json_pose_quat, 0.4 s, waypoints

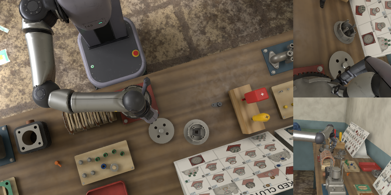R 488 91 111, -24 -17 -96, 79 53 -29, 0, tips 11 34 104, 17 44 105, 6 46 106, -11 41 103. Base. Camera 548 71 1122, -11 3 -99, 30 95 0
{"arm": {"position": [0.488, 0.091, 0.111], "rotation": [0.066, -0.465, -0.873, 0.131], "gripper": 0.000, "thumb": [0.011, 0.034, 0.104], "index": [0.017, 0.044, 0.105], "middle": [0.006, 0.046, 0.106], "ring": [-0.011, 0.041, 0.103]}, "base": [0.000, 0.000, 0.000]}

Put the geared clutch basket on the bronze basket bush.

{"arm": {"position": [0.489, 0.091, 0.080], "rotation": [0.065, -0.470, -0.869, 0.142], "thumb": [0.015, 0.066, 0.086], "index": [0.015, 0.024, 0.095], "middle": [0.005, 0.036, 0.101], "ring": [-0.010, 0.036, 0.101]}}
